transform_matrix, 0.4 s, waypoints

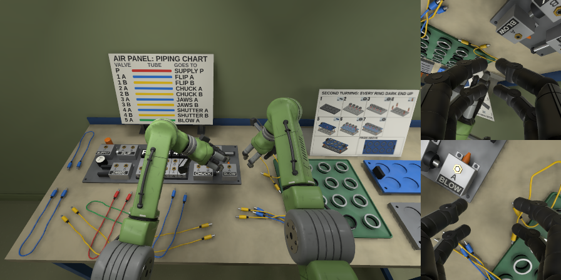R 603 -171 145, 18 12 -98, 54 -84 0, 53, tips 19 -35 147, 18 35 147, -18 35 147, -18 -35 147. L 561 -37 181, 24 -65 -72, 84 51 -18, 8, tips 18 12 147, 18 -12 147, -18 -12 146, -18 11 146. Base. Head 0 46. Camera 116 0 739, 70 0 -72, 0 -100 0
right matrix: 0.823 0.538 0.183 0.603 0.525 -0.843 0.119 -0.171 0.218 -0.002 -0.976 0.145; gripper: 0.053; thumb: 0.019 -0.035 0.147; index: 0.018 0.035 0.147; middle: -0.018 0.035 0.147; ring: -0.018 -0.035 0.147
left matrix: -0.488 0.840 0.238 0.561 0.563 0.511 -0.650 -0.037 -0.667 -0.183 -0.722 0.181; gripper: 0.008; thumb: 0.018 0.012 0.147; index: 0.018 -0.012 0.147; middle: -0.018 -0.012 0.146; ring: -0.018 0.011 0.146
base: 0.000 0.000 0.000
head: 0.000 0.798

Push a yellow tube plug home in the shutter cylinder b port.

right matrix: 0.690 0.642 0.334 0.610 0.579 -0.766 0.279 -0.187 0.435 0.001 -0.900 0.129; gripper: 0.029; thumb: 0.019 -0.024 0.146; index: 0.018 0.024 0.146; middle: -0.018 0.023 0.146; ring: -0.018 -0.024 0.146
left matrix: -0.488 0.840 0.238 0.560 0.563 0.511 -0.649 -0.037 -0.667 -0.183 -0.722 0.181; middle: -0.018 -0.011 0.146; ring: -0.018 0.012 0.147
